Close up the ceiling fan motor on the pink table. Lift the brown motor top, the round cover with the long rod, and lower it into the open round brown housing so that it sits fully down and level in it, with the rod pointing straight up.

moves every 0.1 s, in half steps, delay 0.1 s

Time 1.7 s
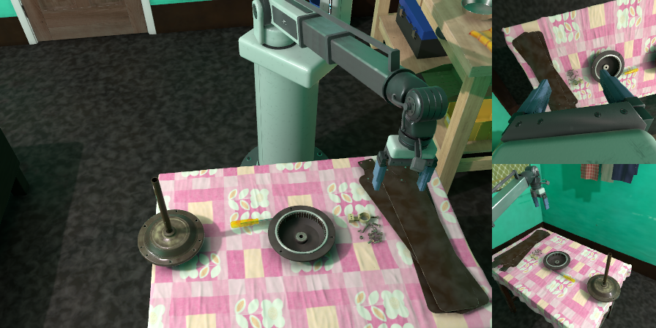C547 R575729438490599490401490497094e574679467

hold
R492500501493504502500
R477500502485508503500
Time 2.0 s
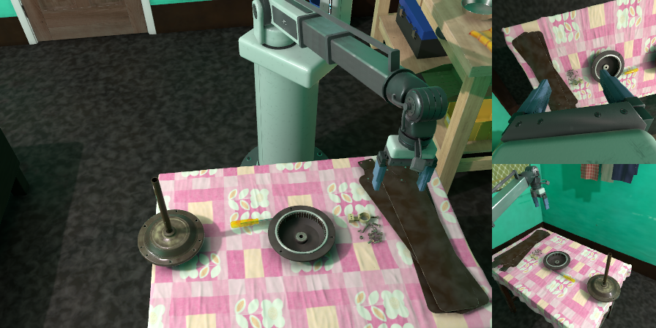C547 R575729437490599488401490499094e574679468

R462502505476512504500
R450506508472514506500
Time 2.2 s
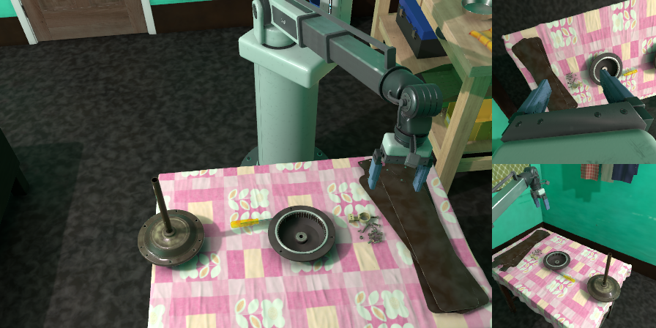C547 R571729438488597480401488504094e571680473

R439506512471516504500
R431506511471516504500
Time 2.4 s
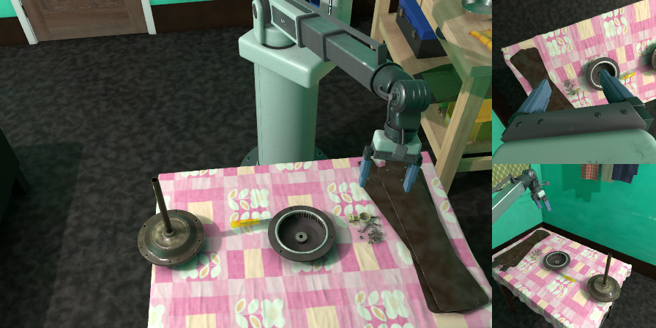C547 R564730439485594470401488511094e567683479

R425506513469516506500
R425508513466516506500
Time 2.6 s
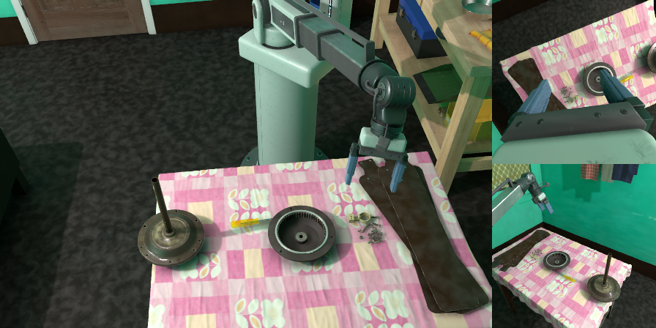C547 R556730440481590461403487519094e561686486

R426504514465514505500
R430500513466514506500
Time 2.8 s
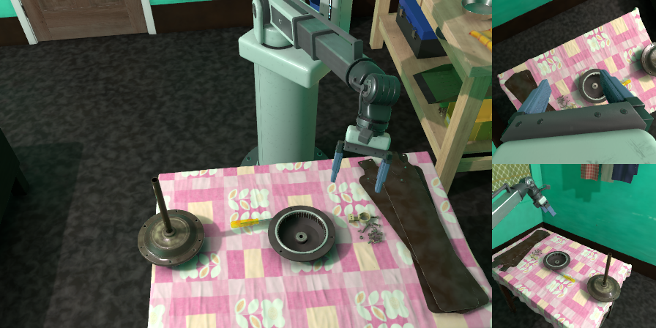C547 R548731442477584450404489526094e556690494

R429500514466512506500
R430502513466510506500
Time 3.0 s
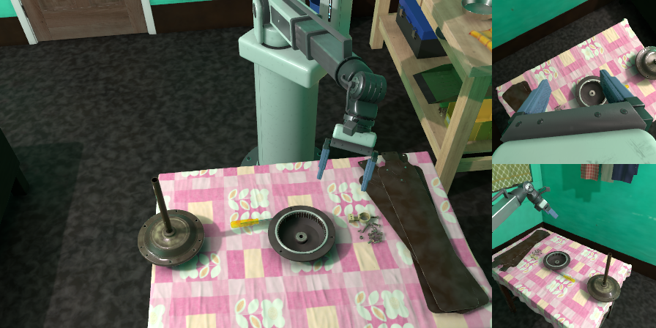C547 R540731443472576441406490532094e551694501

R427504513464510506500
R429504514464508506500
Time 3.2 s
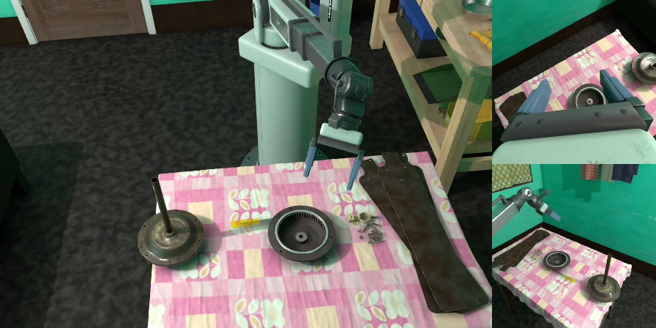C547 R532731444468567433407493537094e546700507

R431502518466506506500
R429504517466506506500
